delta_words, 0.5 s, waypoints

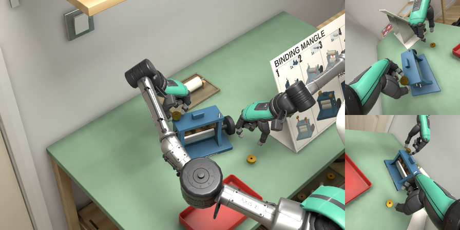R 228 1045 974, 0 100 0, -86 0 50, 26, tips 15 18 125, 16 75 126, 6 44 74, -10 40 66, -21 39 59. L 17 1010 1032, 0 100 1, -80 0 -59, 17, tips 15 -24 124, 15 -70 126, 7 -43 74, -10 -40 66, -22 -39 59. Base. Camera 1967, 0 70 71, 100 -1 0

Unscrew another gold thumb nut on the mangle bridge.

R right 0t500500500i500500500m500500500r500500499l500500500 L right 0 tipaway 0 close 8t500495500i500505500m500500500r500500500l500500500 B500500500
